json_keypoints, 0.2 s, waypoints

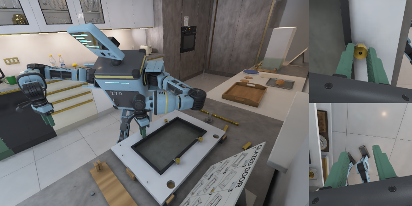R 473 -301 163, 0 0 -100, -26 -97 0, 40. L 374 220 68, 0 0 -100, -77 -64 0, 22. Base. Camera 978 446 610, -86 -21 -47, -21 98 -5
{"right": {"points": [473.2, -300.7, 283.5, 481.2, -271.5, 163.5, 465.6, -329.8, 163.5]}, "left": {"points": [374.1, 219.7, 188.3, 358.0, 206.3, 68.3, 390.2, 233.2, 68.4]}, "base": [0.0, 0.0, 0.000]}

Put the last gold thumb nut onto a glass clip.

{"right": {"points": [472.9, -300.9, 282.7, 480.9, -271.7, 162.7, 465.3, -330.0, 162.6]}, "left": {"points": [374.1, 219.8, 189.3, 354.6, 203.4, 69.4, 393.7, 236.0, 69.3]}, "base": [-0.1, 0.1, 0.000]}
